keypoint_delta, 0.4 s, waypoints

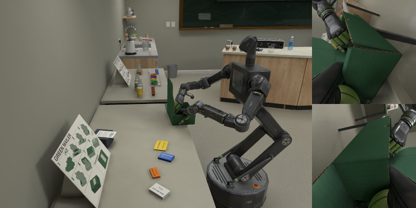R 139 794 1806, -62 78 -10, 11 -4 -99, 0, tips 14 33 122, 18 45 121, 5 45 124, -12 46 121, -27 88 110. L 161 787 1575, -58 81 -3, 11 4 -99, 14, tips 15 -32 125, 21 -62 125, 4 -61 125, -12 -61 122, -28 -63 109. Base. Camera 1610, 0 38 93, 100 1 0

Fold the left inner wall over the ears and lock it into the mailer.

R501510499502502502501502502t505526488i502490495m500492495r500496498l500501499 L501499497496498516500499488t501486496i500508498m500505499r500503500l500503500 B501500500
